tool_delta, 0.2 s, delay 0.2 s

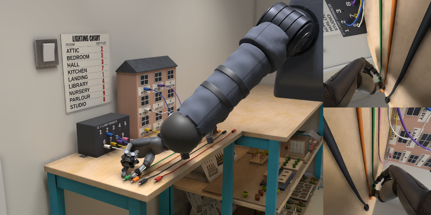R 206 407 1439, 47 53 71, -83 0 55, 6, tips 15 31 124, 16 62 126, 6 44 74, -10 40 66, -21 39 59. L -101 407 960, -45 53 -72, 85 0 -53, 6, tips 14 -32 124, 16 -62 126, 7 -43 75, -10 -40 66, -21 -39 59. Base. Camera 1199, 0 21 98, 100 1 0

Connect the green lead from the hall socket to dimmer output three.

R501502500500500500501t500501501i500500500m500500500r500501499l500500500 L501498501500500500499t500500500i500500500m500500500r500500500l500500500 B500500500
